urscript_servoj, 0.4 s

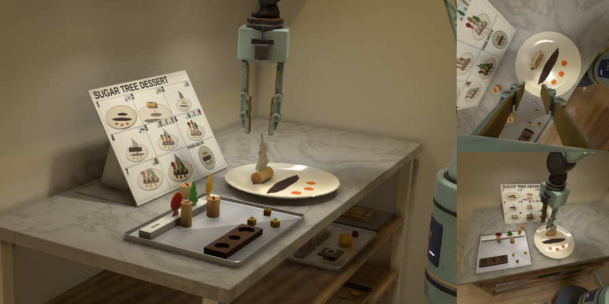R joints -8 17 120 -1 43 103, 613 75 185, 0 -1 -100, -100 7 0, 47. Torso joints 19. Base. Camera 583 1932 608, 6 -96 -26, -100 -7 4
servoj([-0.1334, 0.2974, 2.0914, -0.0145, 0.7518, 1.7897])
rq_move(187)
set_torso([0.019])
set_base([0.000, 0.000, 0.0000])

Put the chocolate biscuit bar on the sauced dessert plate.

servoj([-0.2450, 0.3395, 2.0632, 0.0122, 0.7419, 1.5909])
rq_move(156)
set_base([0.000, 0.000, 0.0002])
